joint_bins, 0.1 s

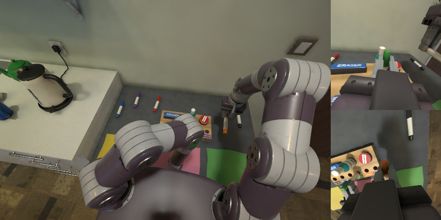R joints 5 29 18 97 0 32 1, 479 -226 965, 7 -1 -100, -9 -100 0, 17. L joints -50 49 55 86 36 -101 6, 437 -58 929, 97 -25 3, -25 -97 0, 17. Torso joints 741. Base. Head 10 55. Camera 14 10 1606, 57 10 -82, 17 -99 0

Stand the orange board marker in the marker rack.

128 128 128 128 128 128 128 0 128 130 128 127 128 127 128 0 128 128 128 128 128 128
